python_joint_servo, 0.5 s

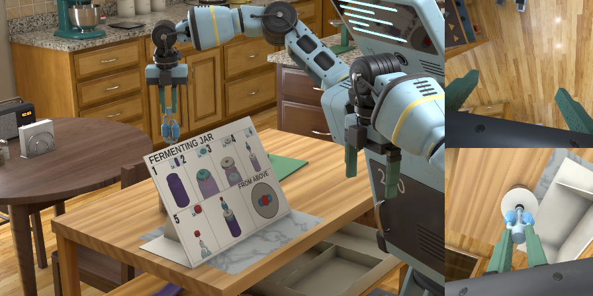R joints -6 135 -11 65 -37 82 95, 405 -639 311, 0 0 -100, -87 50 0, 19. L joints 120 38 -64 116 119 -115 88, 328 161 354, 0 0 -100, 0 100 0, 110. Torso joints 490. Base. Camera 1149 1202 886, -42 -85 -33, -89 45 -3
right.servo_j([-0.106, 2.351, -0.184, 1.132, -0.644, 1.435, 1.655])
right.gripper.move(0.019)
left.servo_j([2.089, 0.655, -1.110, 2.030, 2.081, -2.002, 1.542])
left.gripper.move(0.110)
torso.move(0.490)
base.move(0.000, 0.000, 0.000)

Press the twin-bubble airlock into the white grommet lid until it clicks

right.servo_j([-0.104, 2.345, -0.189, 1.150, -0.649, 1.414, 1.661])
right.gripper.move(0.000)
